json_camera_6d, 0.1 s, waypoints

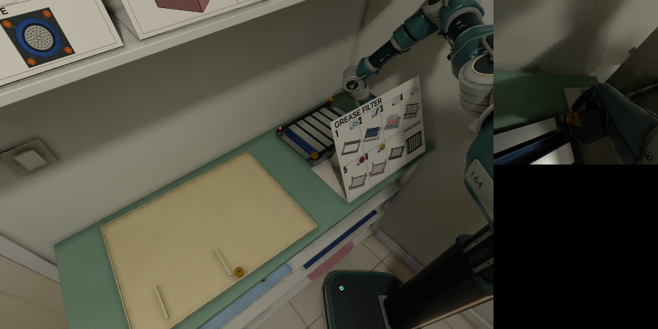R 503 -188 1084, 7 65 75, 99 6 -15, 14, tips 10 27 124, 19 68 125, 7 45 66, -10 42 58, -22 41 53. Base. Camera 1649, -7 -65 -76
{"arm": {"position": [0.503, -0.188, 1.084], "rotation": [0.148, -0.755, 0.639, 0.986, 0.065, -0.152], "gripper": 0.014, "thumb": [0.010, 0.027, 0.124], "index": [0.019, 0.068, 0.125], "middle": [0.007, 0.045, 0.066], "ring": [-0.010, 0.042, 0.058], "little": [-0.022, 0.041, 0.053]}, "base": [0.000, 0.000, 0.000]}

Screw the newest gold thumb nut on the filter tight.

{"arm": {"position": [0.503, -0.187, 1.084], "rotation": [0.142, -0.755, 0.640, 0.988, 0.064, -0.144], "gripper": 0.005, "thumb": [-0.001, 0.034, 0.124], "index": [0.030, 0.061, 0.125], "middle": [0.007, 0.045, 0.068], "ring": [-0.010, 0.042, 0.060], "little": [-0.022, 0.041, 0.053]}, "base": [0.000, 0.000, 0.000]}
